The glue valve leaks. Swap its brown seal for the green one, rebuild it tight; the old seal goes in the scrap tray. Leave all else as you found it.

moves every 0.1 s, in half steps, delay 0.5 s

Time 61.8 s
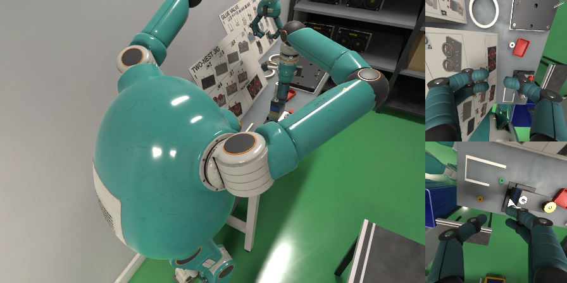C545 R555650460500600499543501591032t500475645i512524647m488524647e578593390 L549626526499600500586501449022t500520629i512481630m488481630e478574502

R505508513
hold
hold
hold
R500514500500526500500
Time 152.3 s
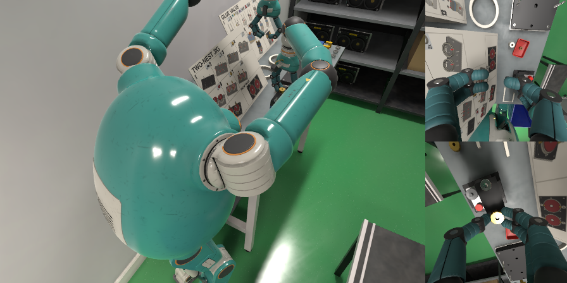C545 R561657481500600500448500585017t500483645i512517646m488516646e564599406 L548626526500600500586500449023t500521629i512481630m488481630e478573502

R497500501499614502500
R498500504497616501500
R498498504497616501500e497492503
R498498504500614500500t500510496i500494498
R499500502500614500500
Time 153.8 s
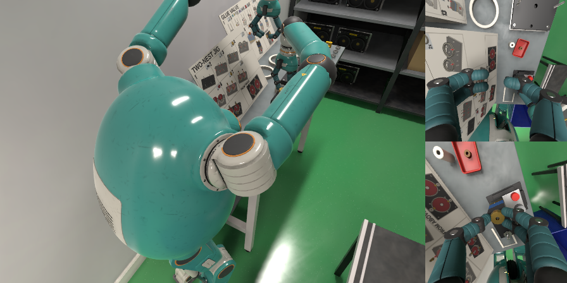C545 R560657482500600500553500415017t500483645i512517646m488517646e562596407 L548626526500600500586500449023t500521629i512481630m488481630e478574502

R500500500500502500500t500503499i500498499m500498499
R500498500500496500500t500499500i500501500m500501500
R498494499500456500500t500498500i500502500m500502500
R498488499501414498500t500497500i500503500m500503500
R500486500503394499500t500496500i500504500m500504500
R498488499502392501500t500495500i500504500m500505500e501496498
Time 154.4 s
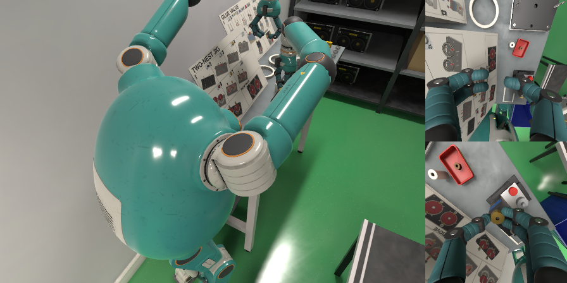C545 R560657482500600500536500407017t500483645i512517646m488517647e562595407 L548626526500600500586500449023t500521629i512481630m488481630e478573502

R499492497501392498500t500496500e501496498
R501496498503390499500t500497500m500502500e503500499
R501500498502390501500
R501502498500392500500
R501500498501392498500
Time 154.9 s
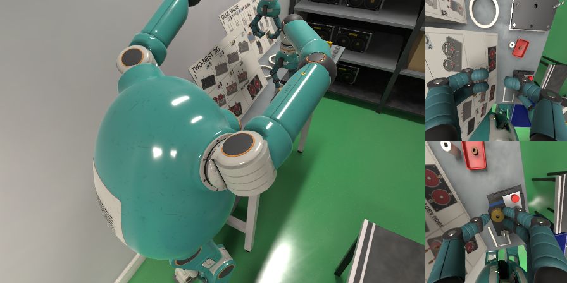C545 R560655482500600500578500438024t500480645i512520646m488520647e562596407 L548626526500600500586500449023t500521629i512481630m488481630e478573502

R501500498503390499500e503500497
R501500498502390501500
R503500499503392499500
R503502499503392499500
R503500499501392498500
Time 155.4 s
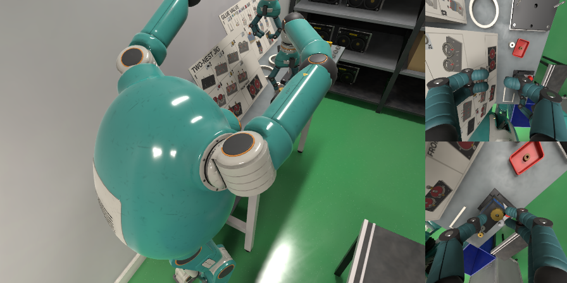C545 R560654482500600500589500545031t500475645i512523646m488524647e563597406 L548626526500600500586500449023t500521629i512481630m488481630e478573502

R502500501500392500500e497498503
R502500501500394500500
R502498501503392499500
R499500502503392499500
R502500501501392498500
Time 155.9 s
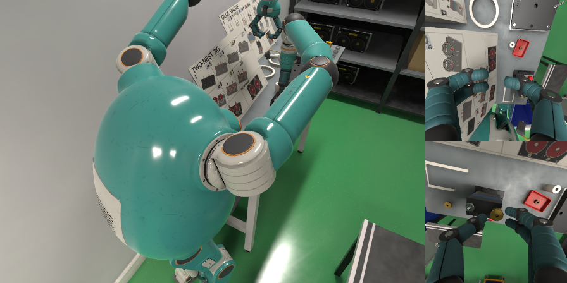C545 R560654481500600501518499598031t500475645i512523646m488524647e563598406 L548626526500600500586500449023t500521629i512481630m488481630e478573502

R502500501500390500500e497498503
R501500503502390501500
R499500502503390499500
R499500502503392499500
R499502502503392499500e495500502
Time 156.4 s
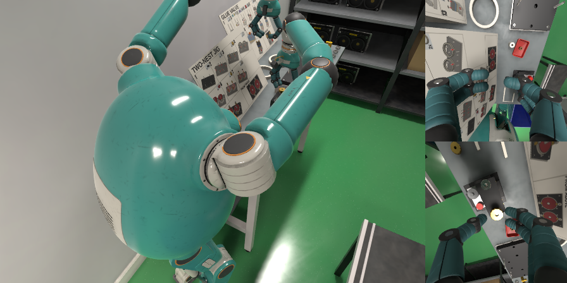C545 R561654482500600500425500567031t500475645i512523646m488524647e563598406 L548626526500600500586500449023t500521629i512481630m488481630e478573502

R499506502501392498500
R499510502501390498500
R497518501500390500500
R499512502502398501500
R500506500502438501500e505498498
